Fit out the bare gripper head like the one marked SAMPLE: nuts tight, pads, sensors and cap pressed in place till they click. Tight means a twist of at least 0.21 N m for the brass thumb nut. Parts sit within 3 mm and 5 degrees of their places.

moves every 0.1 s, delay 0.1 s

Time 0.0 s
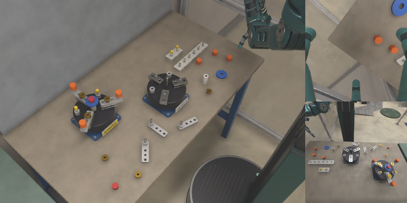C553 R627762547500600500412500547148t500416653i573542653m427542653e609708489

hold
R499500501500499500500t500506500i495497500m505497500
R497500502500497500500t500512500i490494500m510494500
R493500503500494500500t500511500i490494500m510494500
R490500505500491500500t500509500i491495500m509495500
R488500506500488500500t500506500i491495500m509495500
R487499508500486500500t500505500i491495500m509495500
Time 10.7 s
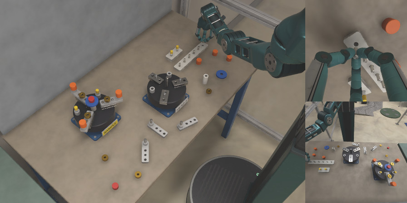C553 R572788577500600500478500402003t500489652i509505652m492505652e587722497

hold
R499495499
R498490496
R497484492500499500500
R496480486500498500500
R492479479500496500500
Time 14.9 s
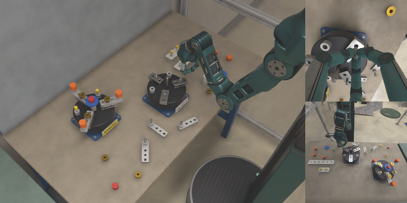C553 R541764495500600500549500413003t500489652i508505652m492505652e583755450

R498501497i476483480m523486483
Ri476483480m522486483
Ri476483480m522486483
Ri476482480m522486483
Ri476482480m522486483
R500501500i476482480m522486483
R500502500501500500500i476482480m522486483
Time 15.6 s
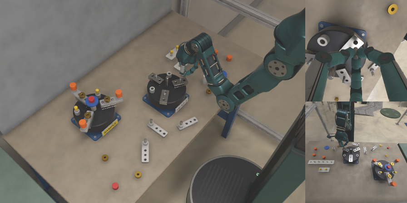C553 R540764493500600499553499415003t500489652i508505652m492505652e583755449

R500504500i476482480m522486483
R500505500i476482480m522486483
R500507500i476482480m522486483
R500508501i476482480m522486483
R500507501i476482480m522486483
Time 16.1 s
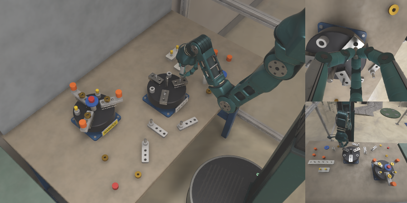C553 R540767493500600500553500415003t500489652i508505652m492505652e584756448

R501506500i476482480m522486483
R501505500i476482480m522486483
R501504500t501521487i476482480m522486483
Rt501521487i476482480m522486483
Rt501521487i476482480m522486483
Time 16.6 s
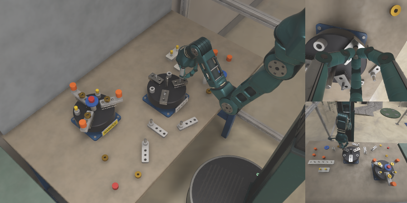C553 R541770493500600500553500415003t500489652i508505652m492505652e586757446

Rt501521487i476482480m522486483
Rt501521487i476482480m522486483
Rt501521487i476482480m522486483
R499500500t501521487i476482480m522486483
R499501499t501521487i476482480m522486483
R499502499i476482480m522486484
R499502500t501521487i476482480m522486484
R500502500t501521487i476482480m522485484
R500502500t501521487i476482480m522485483
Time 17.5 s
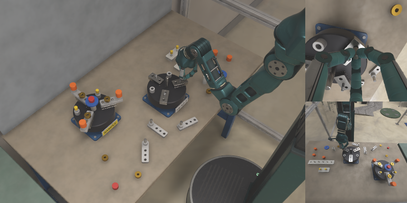C553 R540771493500600500553500415003t500489652i508505652m492505652e586757446

R500503500t501521487i476482480m522485483
Rt501521487i476482480m522485483
R500502500t501521487i476481480m522485483
R500502500t501521487i476481480m522485483
R500503500t501521487i476481480m522485483
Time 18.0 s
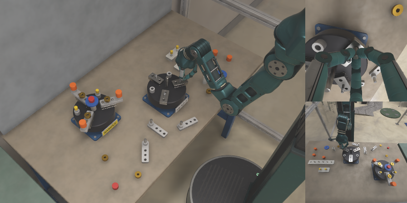C553 R540772493500600500553500415003t500489652i508505652m492505652e587757445

R500503500t501521487i476481479m522485483
R500504500t501521487i476481479m522485483
Rt501521487i476481480m522485484
R500502500t501521487i476481480m522485484
R500502500t501521487i476481480m522485484
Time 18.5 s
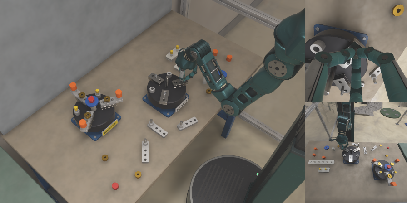C553 R540773493500600500553500415003t500489652i508505652m492505652e588758445

R500502500t501521487i476481480m522485483
R500502500t501521487i476481480m522485483
Rt501521487i476481480m522485483
Rt501521487i476481479m522485483
Rt501521487i476481479m522485483
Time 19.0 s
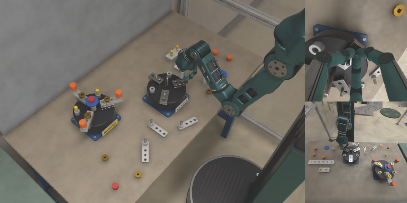C553 R540774493500600500553500415003t500489652i508505652m492505652e588758444

Rt501521487i476481479m522485483
Rt501516491i481486486m517489488
Rt500506497i493495496m506496497
Rt500499500i501500500m499500500
Rt500499500
Rt500499500i501501500m499501500
Rt500498499i501501499m498501499
Rt500497499i502501499m498501499
hold
